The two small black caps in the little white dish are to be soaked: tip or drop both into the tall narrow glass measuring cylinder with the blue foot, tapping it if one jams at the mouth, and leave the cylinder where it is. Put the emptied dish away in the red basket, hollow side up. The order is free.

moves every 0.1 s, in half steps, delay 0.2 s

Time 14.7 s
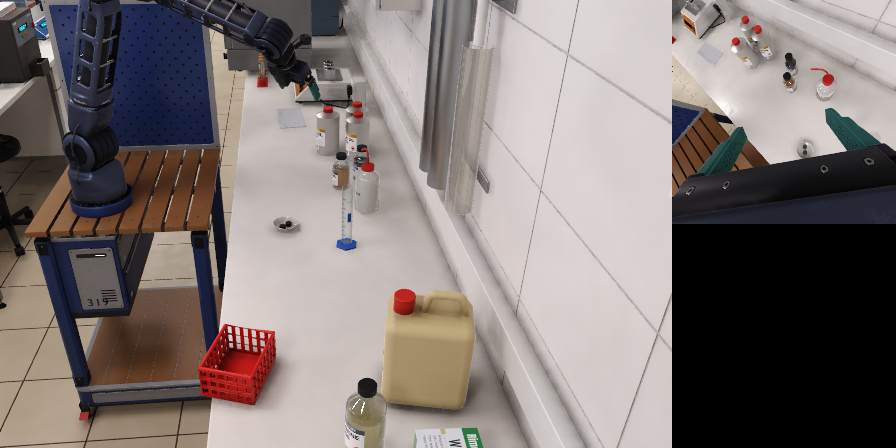C531 R474648683524579556585511448110e344571689

hold
R498508498
R493522495500502498500
R486548488502506496500
R479572480502508496500
R473594475503510494500
R470606471503510494460
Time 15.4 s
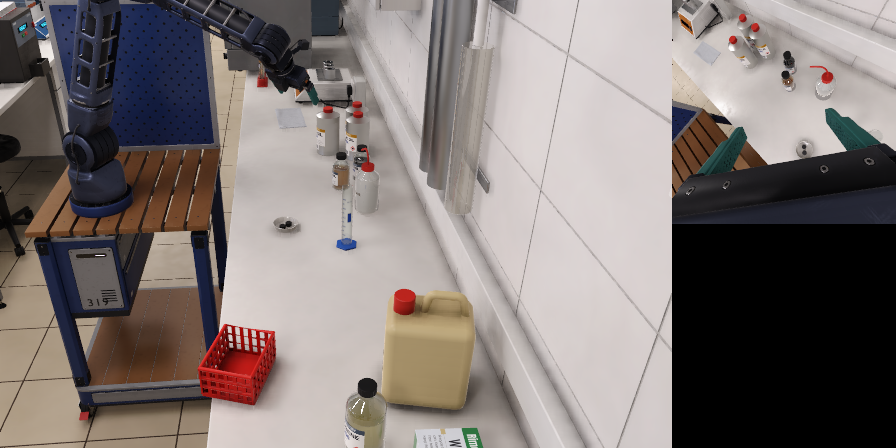C531 R472655681527578556583510446110e343570688

R466612472503512492460
R468614470501512494460
R466614472501512492500
R468614470501512492460
R466612470503512492460
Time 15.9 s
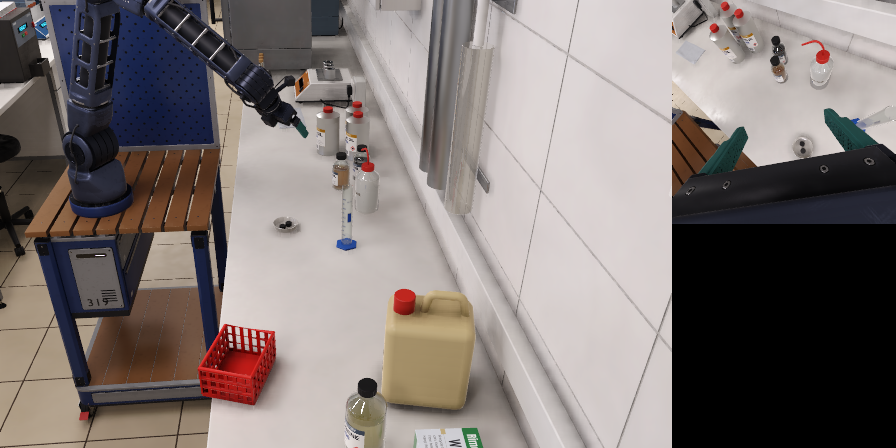C531 R465679675536576555579507439085e344571685

R466612470503512494460
R466612470503512494500e537518469
R468614470501512494500
R468614472501512492500
R468614472501512492500
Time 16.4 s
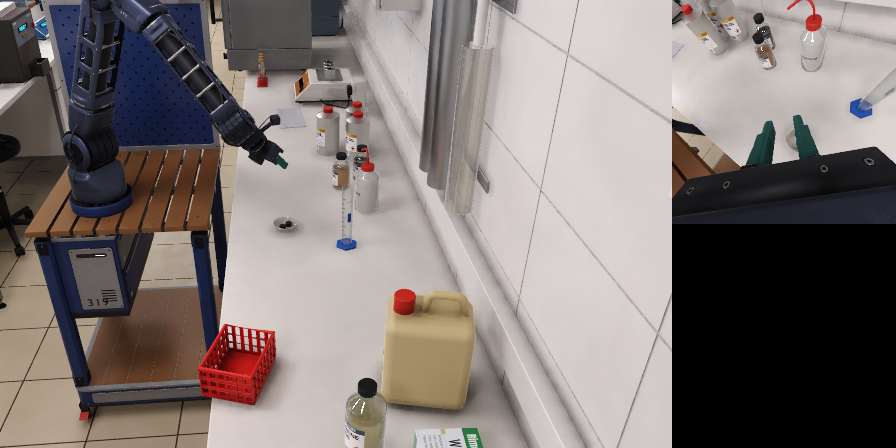C531 R458704669545572553573503432027e351574678

R466608472503512492500
R471600473503510494500
R475584477502508496500
R480568482502506496500
R484548488500506496500
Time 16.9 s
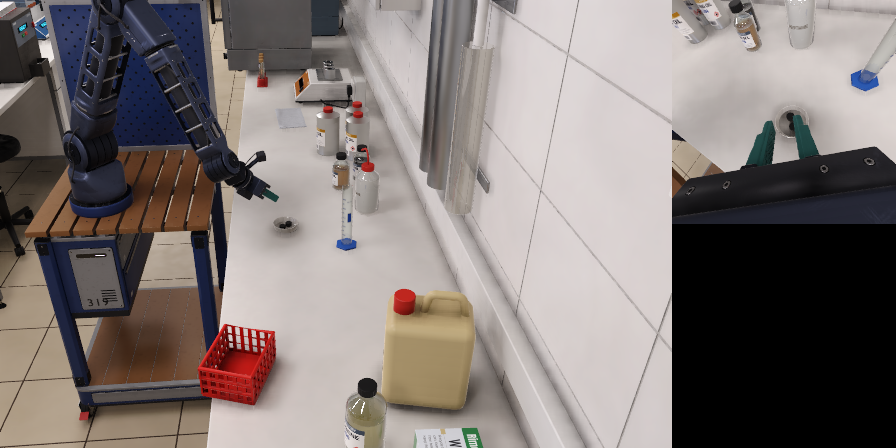C531 R452726663553568550568501427027e359580668

R491532491
R495518495
hold
hold
hold
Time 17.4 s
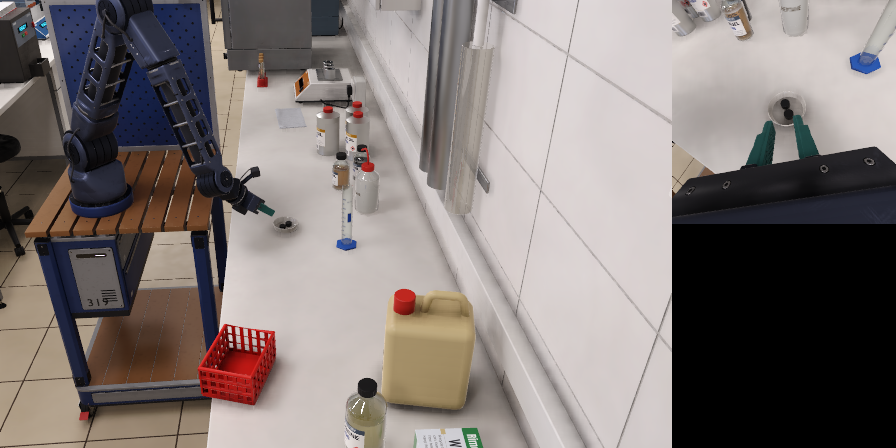C531 R449735661556567548566500425027e364585661

R500500500
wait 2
R511506509502500500500
R523514521
R543524537e539520505
R554532546
R558540547
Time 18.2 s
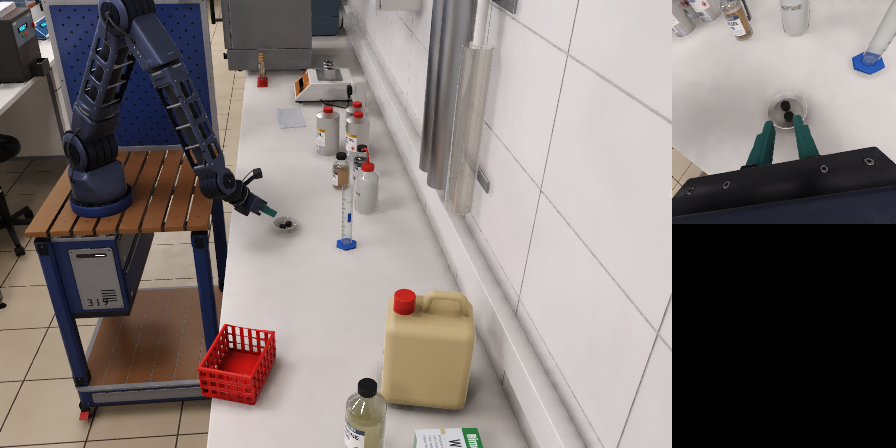C531 R452737664556567549566500425027e367587660

R552546544
R538546532
R525546521
R511538507
R504526503
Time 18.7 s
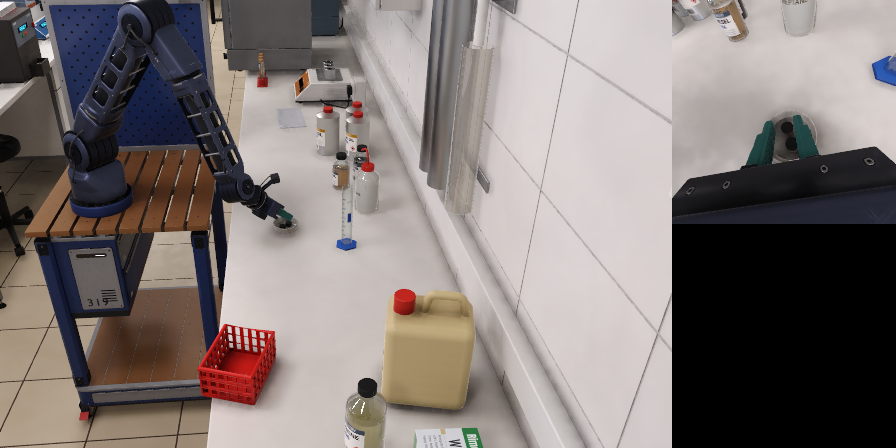C531 R463747672556567549566500425027e378594659

R500514500
R500508500
hold
hold
hold
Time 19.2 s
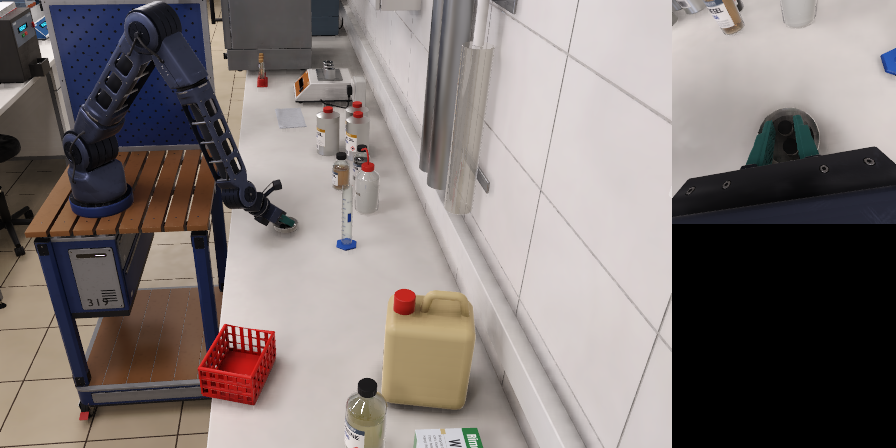C531 R463751673556567549566500425027e381597658

R500498500500500500487
hold
hold
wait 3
R500486500
R500468500500502500500
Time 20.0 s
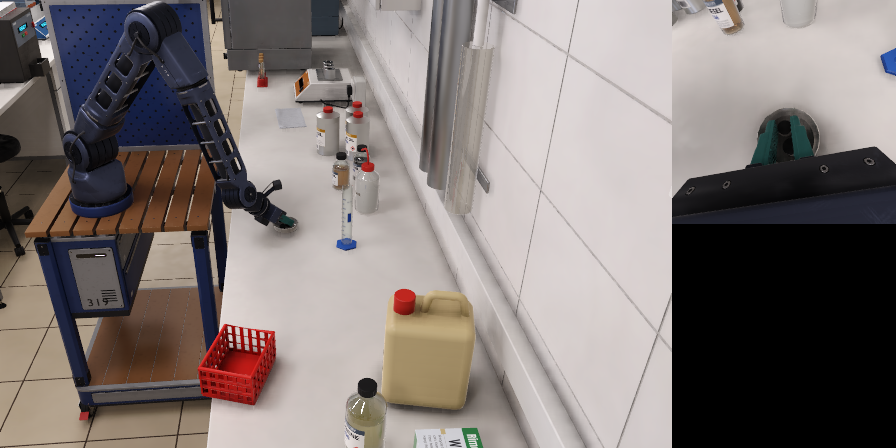C531 R463751673556567549566500425019e381597658

R504438498500506500500
R508416497500512498500
R513398492502520498500
R517390490502526498500e424438557
R524388485502530498500
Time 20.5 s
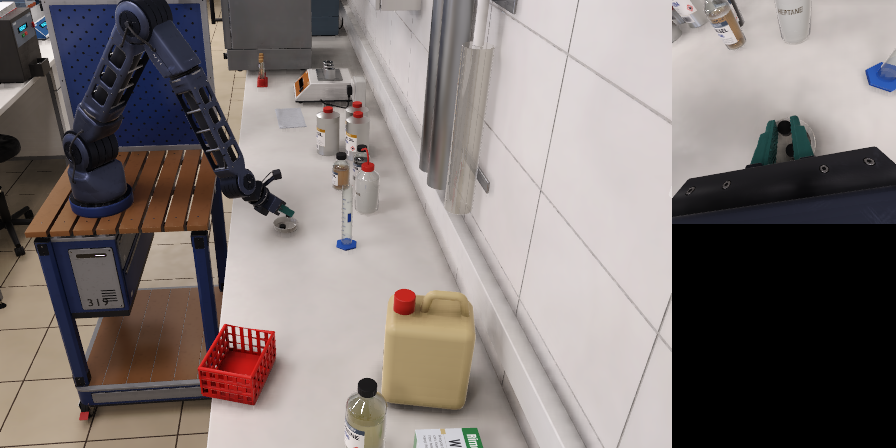C531 R464737672560566545561500421019e372588663

R530386482502532496500
R536390480502532496500
R538390477502532496500
R538398479502530496500
R534408480502526496500
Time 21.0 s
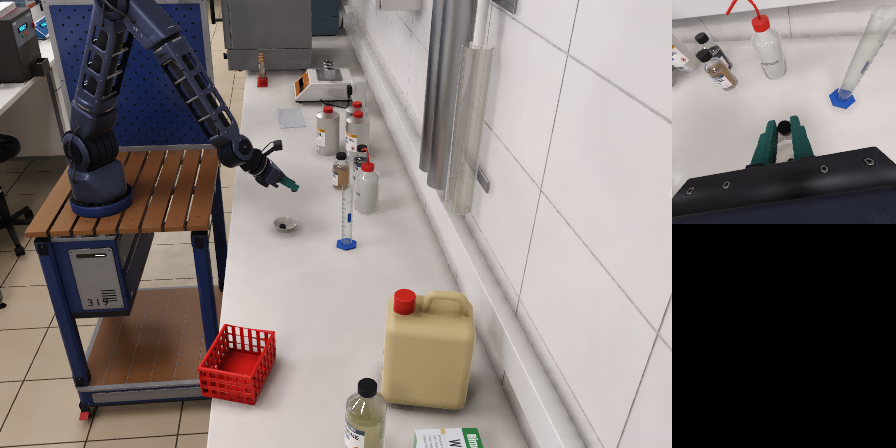C531 R471713668570564531540500409019e356577675

R530426482502518498500
R524442485500512498500
R517460490
R511474493
R505486495500502500500
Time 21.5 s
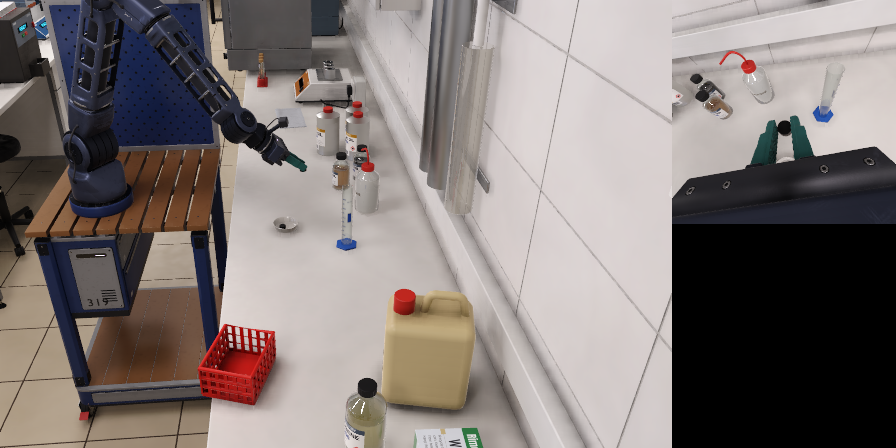C531 R477697664575563521527500404019e348573681

R502494498
hold
hold
hold
R515500492
R532500482
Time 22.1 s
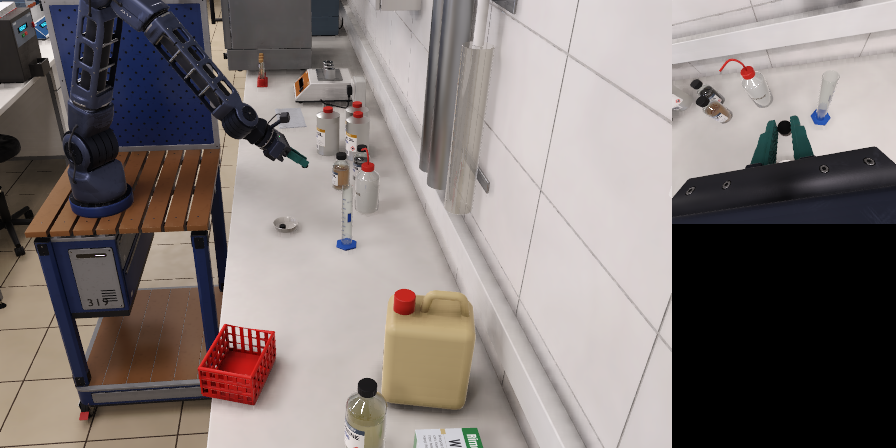C531 R478695664575563521526500404019e347572681

R558500467
R575498455
R590500447e567534470
R592500447e571536471
R589504449
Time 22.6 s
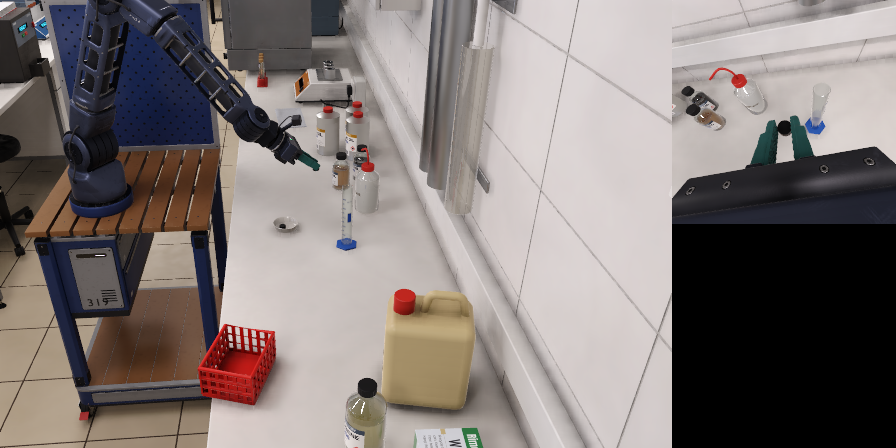C531 R490695656575563521527500404019e356577676

R581506454
R568514460
R553520471
R532524482
R515520490
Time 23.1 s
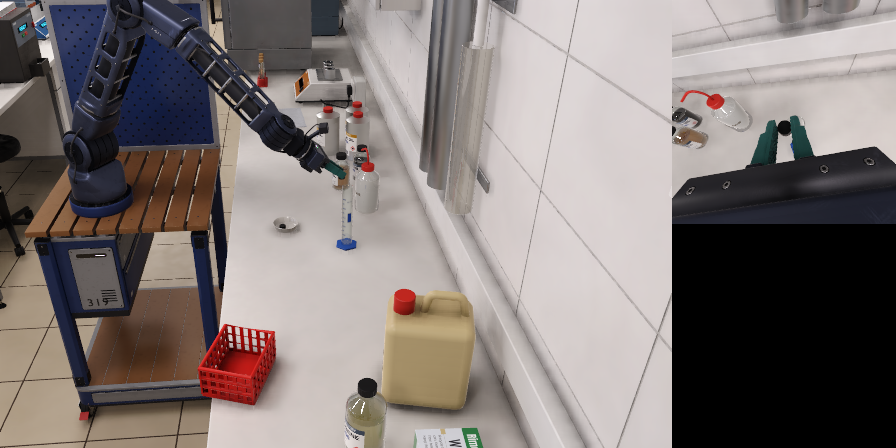C531 R507697647575563521527500404019e369585670

R506514497
R502506500
hold
hold
R498500500500500500515
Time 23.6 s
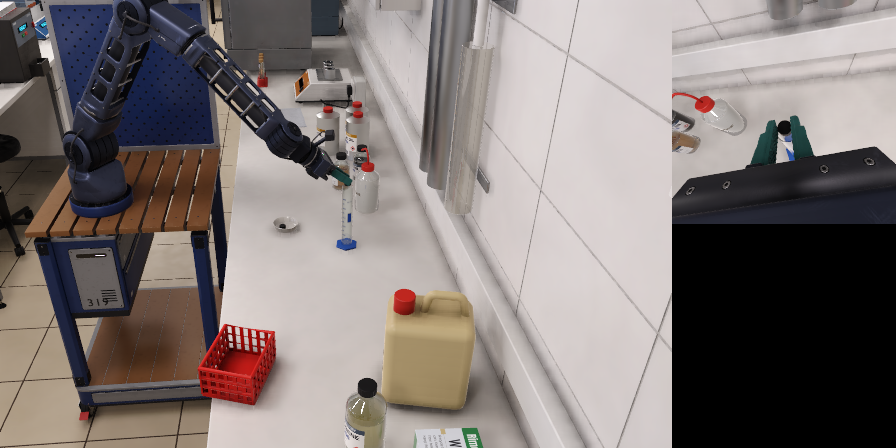C531 R509700645575563521526500404019e372587668

R498500500500500500508
hold
hold
hold
hold
hold
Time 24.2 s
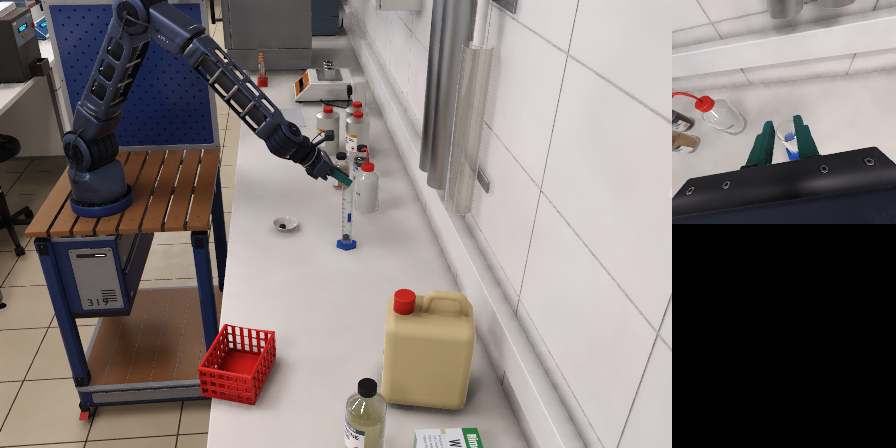C531 R509700645575563521526500404027e372587668

hold
hold
hold
hold
R486496502
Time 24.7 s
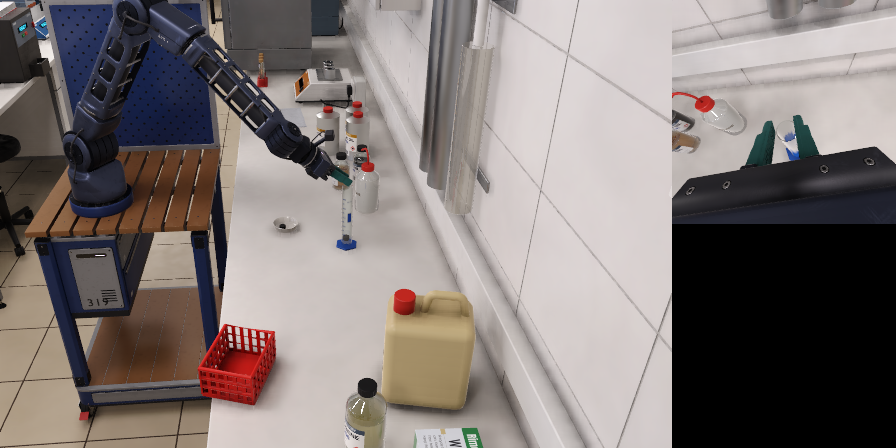C531 R509700645575563521526500404027e372587668

R468492506500498500500
R437490512500492500500
R413496517500486502500
R394512521498478502500
R388528522498474504500
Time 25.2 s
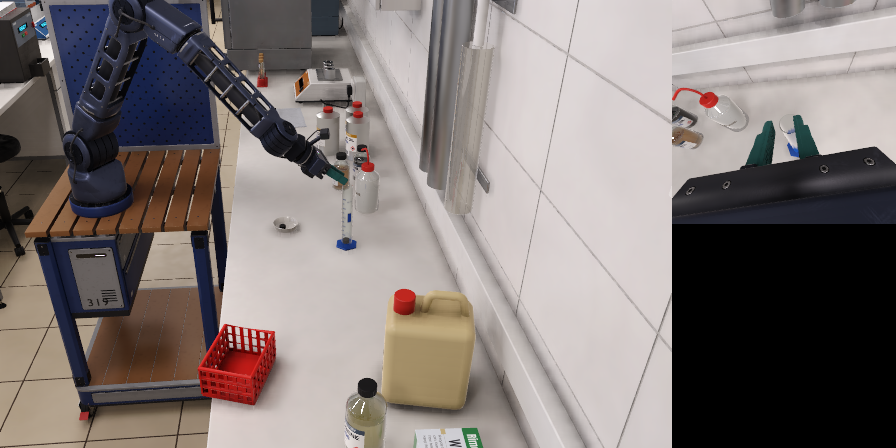C531 R503699647575563522529500404027e366583669

R388548522498470504500e469486496
R392562521498470504500e485496490
R400574520498470504500
R403582518498470502500
R407586517500470504500
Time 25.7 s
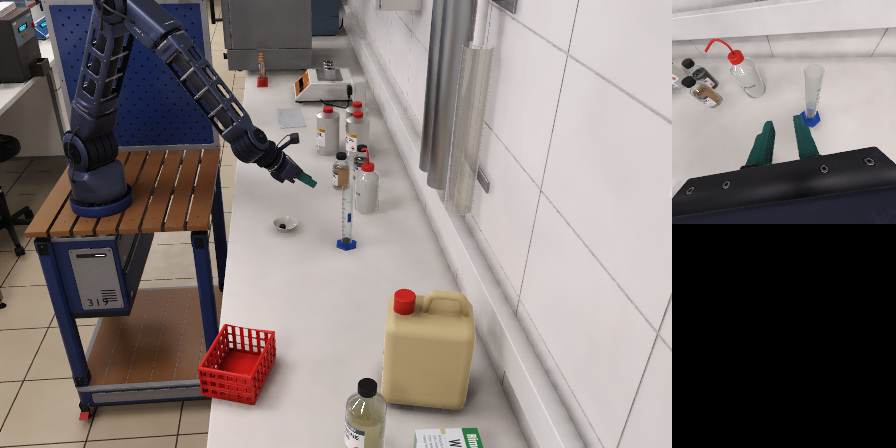C531 R481706651568565534545499411027e359580668

R409588517500470504500
R415580516498472504500
R423572515498476502500
R435560512498480502500
R451548510500484502500
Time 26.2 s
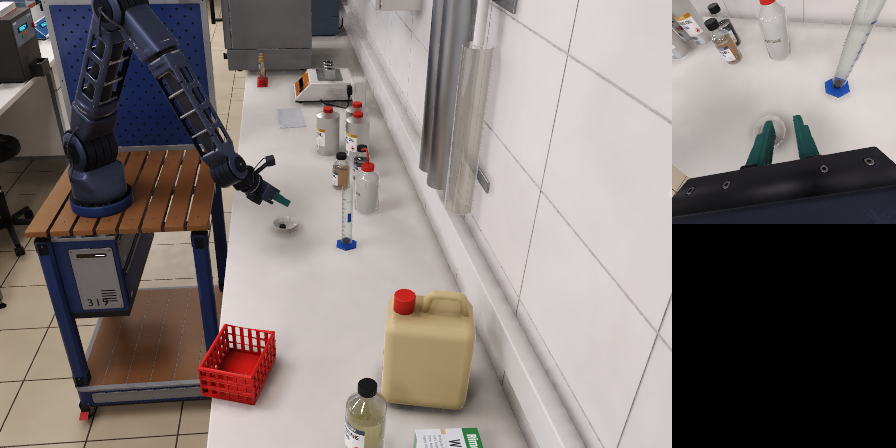C531 R458726655557566549565500424027e362584659

R465532506500488502500
R478520505500492502500
R488510501
hold
R498502500
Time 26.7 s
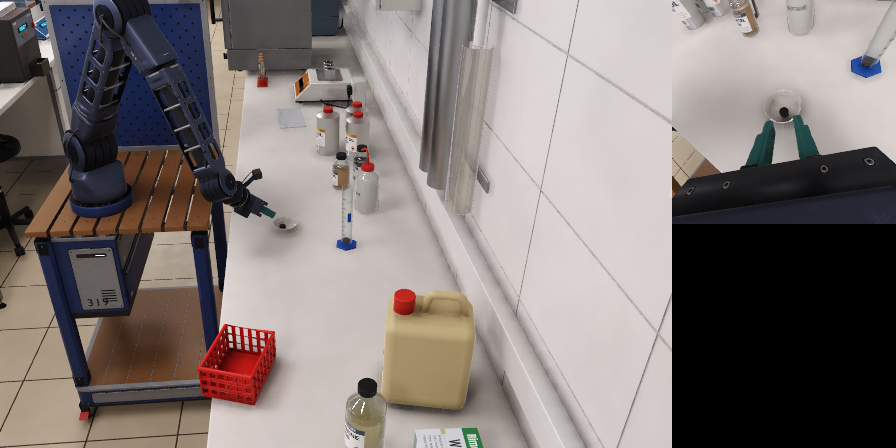C531 R449734657551567554573500431027e364587655

hold
hold
R507506509
R519514520
R533526536e533516504
R542534543
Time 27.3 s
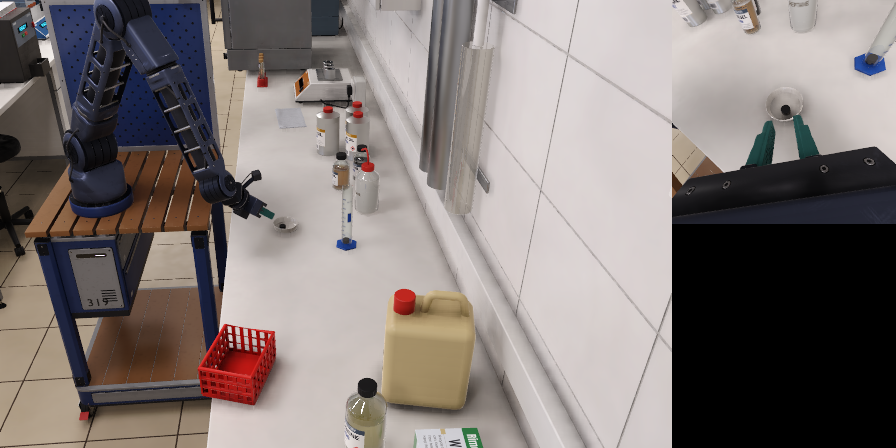C531 R450736658551567554573500432027e365588655

R542542547
R537548540
R526548529
R516544516
R507534507
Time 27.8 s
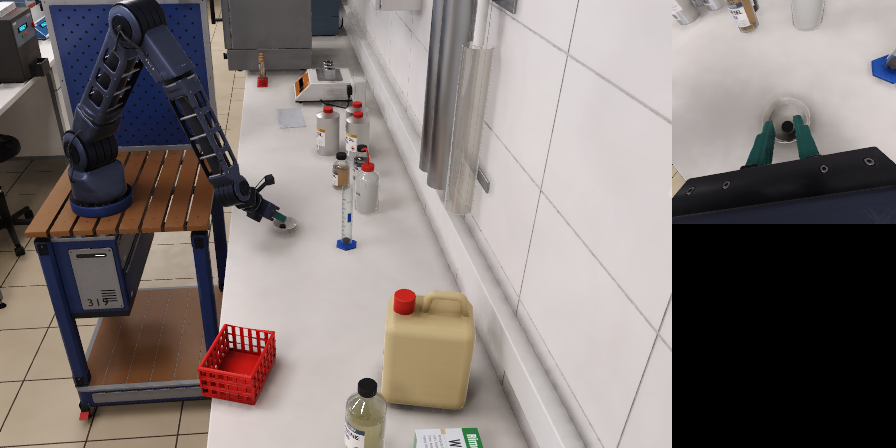C531 R458745667550567554573501432027e375594654

R502526504
R500514502
hold
hold
hold
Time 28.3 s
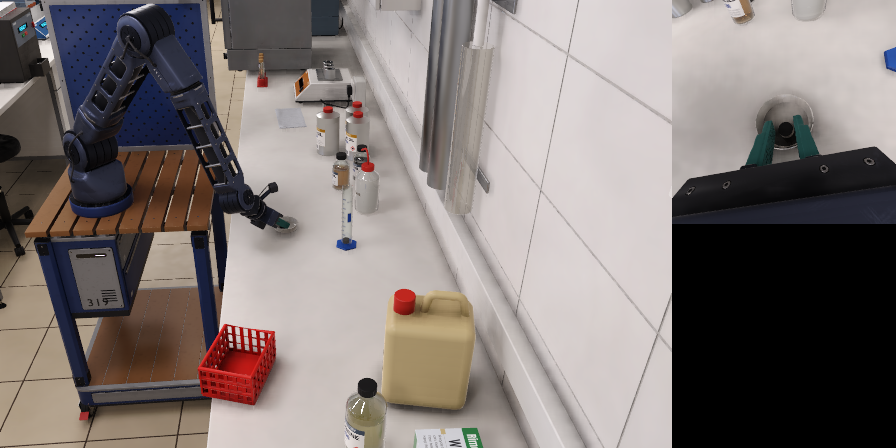C531 R459751668551567554573500431027e378598651

R500500500500500500487
hold
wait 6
R500482500
R500462500
R506426497500506500500
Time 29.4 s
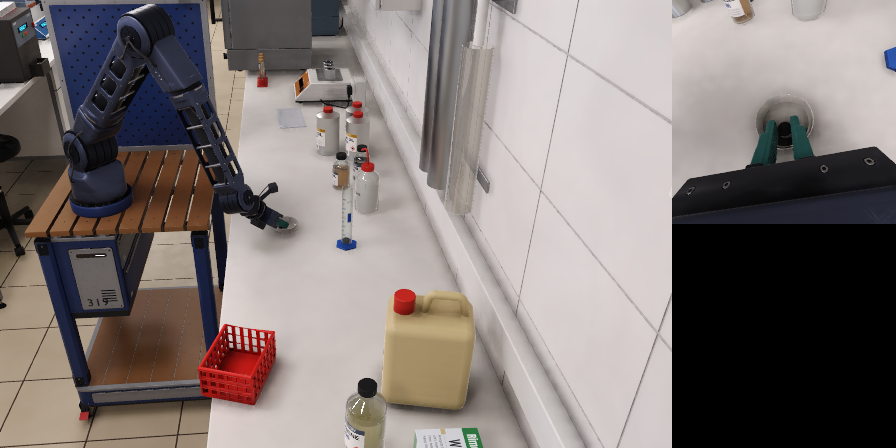C531 R459751668551567554573500431019e378597652

R515400494500512498500
R527378489500520498500e431432565
R538372483502526498500
R552370478502532498500
R561374470502534496500
